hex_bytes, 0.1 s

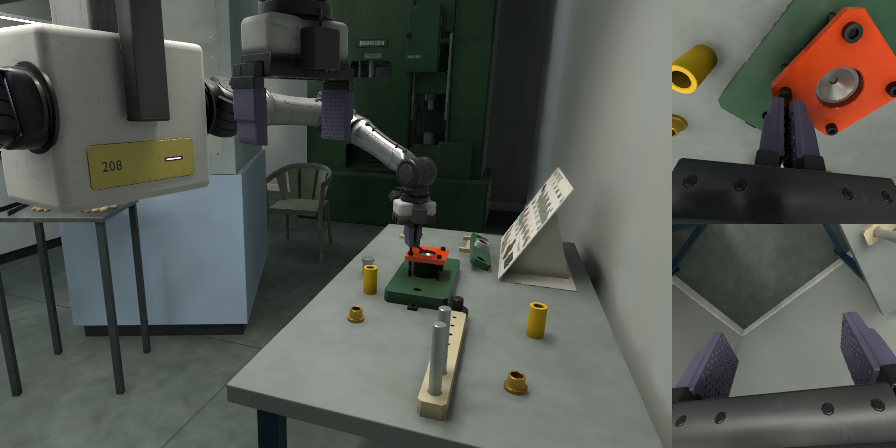R -39 30 484, 0 100 0, 75 0 66, 94. L 197 340 1124, 0 100 1, 98 0 19, 5. Base. Camera 1288, 0 26 97, 100 -1 0

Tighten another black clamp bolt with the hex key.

8008008008008008000008008008007FF8008CEFFB800800800
